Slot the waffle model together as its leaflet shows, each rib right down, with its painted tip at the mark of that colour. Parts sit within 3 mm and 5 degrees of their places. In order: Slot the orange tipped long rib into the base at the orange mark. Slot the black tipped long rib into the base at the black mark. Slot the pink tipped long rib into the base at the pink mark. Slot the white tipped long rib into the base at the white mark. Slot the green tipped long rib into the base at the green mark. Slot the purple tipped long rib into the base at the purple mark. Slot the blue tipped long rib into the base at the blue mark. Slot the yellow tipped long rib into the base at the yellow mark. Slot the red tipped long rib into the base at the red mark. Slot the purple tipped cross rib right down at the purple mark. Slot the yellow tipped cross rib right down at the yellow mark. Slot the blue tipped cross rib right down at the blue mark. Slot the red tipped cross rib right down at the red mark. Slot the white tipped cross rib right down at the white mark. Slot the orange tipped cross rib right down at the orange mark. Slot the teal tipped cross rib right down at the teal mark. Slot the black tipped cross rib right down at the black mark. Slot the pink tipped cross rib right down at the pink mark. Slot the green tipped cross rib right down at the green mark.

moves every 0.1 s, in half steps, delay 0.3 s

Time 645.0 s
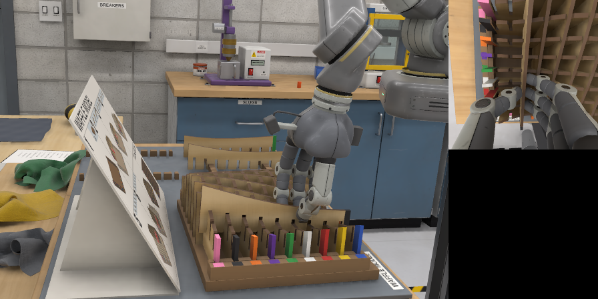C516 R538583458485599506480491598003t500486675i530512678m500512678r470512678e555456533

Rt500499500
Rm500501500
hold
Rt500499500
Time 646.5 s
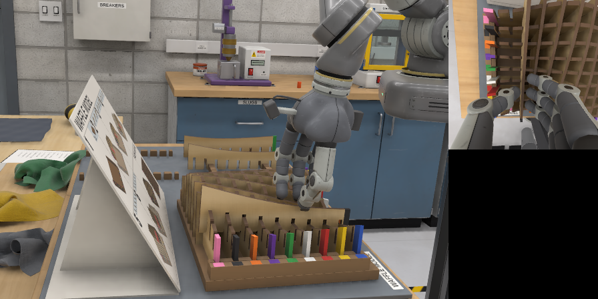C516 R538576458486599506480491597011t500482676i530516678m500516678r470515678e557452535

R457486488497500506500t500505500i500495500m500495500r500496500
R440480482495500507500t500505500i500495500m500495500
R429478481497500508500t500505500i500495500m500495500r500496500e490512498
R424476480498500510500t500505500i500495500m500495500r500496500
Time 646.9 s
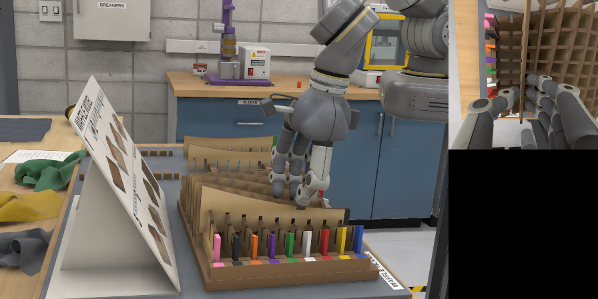C516 R533575457484599505480491598006t500484676i530514678m500514678r470514678e557453535

R427478480495500510500m500495500r500496500
R443482485497498508500t500503500i500497500r500496500
R461486490498498507500t500507497i500496498m500495498r500497499
R478492493498500504500t500517492i500491496m500490495r500493497
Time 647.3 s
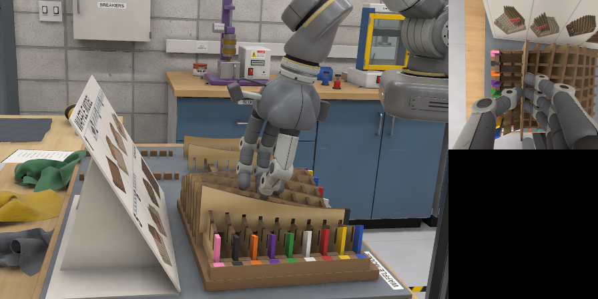C516 R517570452478597503480493598000t500489676i530508678m500509679r470510678e555455534

R489498497t500525486i500487494m500485493r500489495
R496510498t500528484i500487494m500482492r500488494
R499518499499500501500t500524485i500492496m500481492
R501518499t500518490i500499500m500483493r500498500
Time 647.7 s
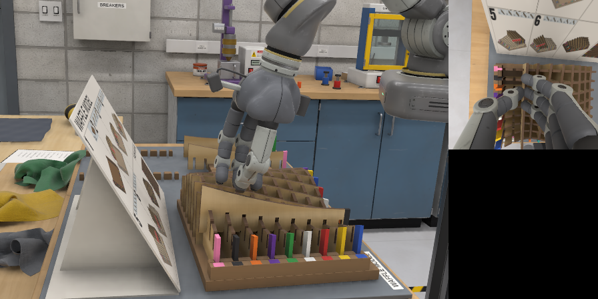C516 R511568450475597502480493598000t500493675i530500675m500511679r470503675e555456533

R501514499t500514492i500504502m500484494r500503502
R500518500i500504502m500483494r500503502
R500524500r500502501
R500530500t500517490i500499500m500481494r500499500
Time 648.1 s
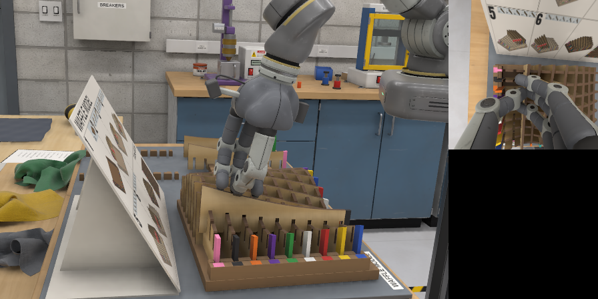C516 R511570450474597501480493598000t500496674i530493672m500513679r470496672e554457532

R500534500t500519489i500497499m500480493r500498499
R501540499t500520488r500497498
R497530497t500509495i500502501m500485495r500502501e487520501
R501504501t500502499i500506503m500487496r500505503
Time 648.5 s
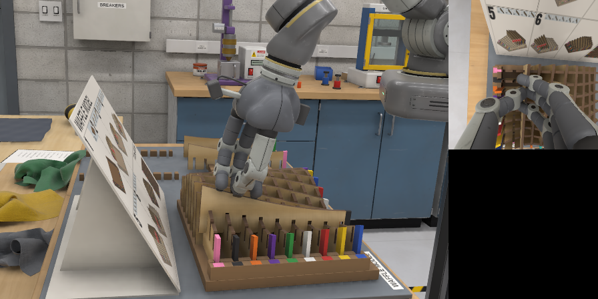C516 R511571450473596502481493598000t500496674i530496673m500513678r470498674e555457532

Ri500507503r500506503
R500500500i500504502m500486495
R499502499t500505498
Rt500508497i500499500m500485494r500499500
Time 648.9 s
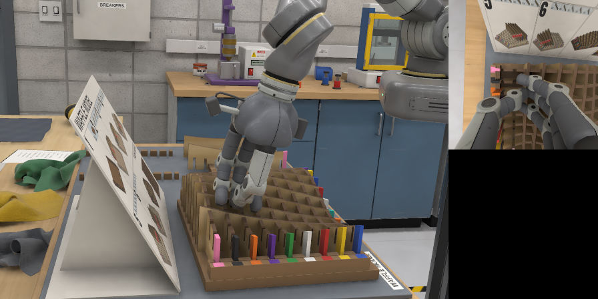C516 R511577450474597501480493598000t500498673i530499675m500514681r470500675e553461531

Rt500508496
Rt500505497i500501500m500486494r500501500
Rt500499500i500504501m500489496r500503501
Rt500501500i500503501
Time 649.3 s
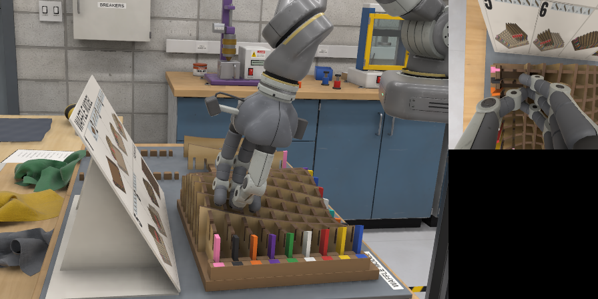C516 R511577450474597501480493598000t500498673i530500676m500514681r470502675e553461531

Rt500509495i500498499m500484493r500497499
Rt500513494i500495498m500483493r500495498
Rt500510494i500496498m500484493r500496498
Rt500507497i500499500m500485494r500499500
Rt500503498i500503501m500487494r500503501
